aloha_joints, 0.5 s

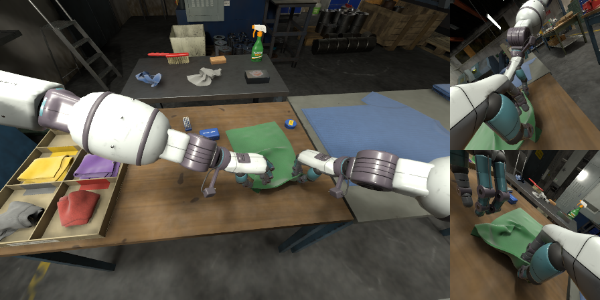R joints 27 86 -31 135 34 -38 47, 509 -321 847, 8 3 -100, 93 37 9, 0, tips 24 46 154, 32 65 156, 7 61 153. L joints 120 31 -122 125 30 -15 53, 478 -142 893, 3 -29 -96, -10 95 -30, 30, tips 22 -34 153, 30 -83 154, 6 -84 154. Torso joints 455. Base. Head -6 50. Camera 205 -7 1407, 63 -6 -77, -10 -100 0
[2.099, 0.534, -2.123, 2.190, 0.520, -0.261, 0.918, 0.25, 0.022, -0.034, 0.153, 0.030, -0.083, 0.154, 0.006, -0.084, 0.154, 0.465, 1.500, -0.537, 2.356, 0.595, -0.671, 0.819, 0.00, 0.024, 0.046, 0.154, 0.032, 0.065, 0.156, 0.007, 0.061, 0.153, 0.455, 0.000, 0.000, 0.000, -0.099, 0.881]

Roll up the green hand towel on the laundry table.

[2.145, 0.365, -2.269, 1.986, 0.478, 0.205, 0.821, 0.26, 0.022, -0.033, 0.154, 0.030, -0.084, 0.155, 0.006, -0.083, 0.154, 0.464, 1.501, -0.537, 2.356, 0.595, -0.669, 0.820, 0.00, 0.025, 0.078, 0.141, 0.028, 0.043, 0.146, 0.007, 0.054, 0.150, 0.455, 0.000, 0.000, 0.000, -0.099, 0.880]
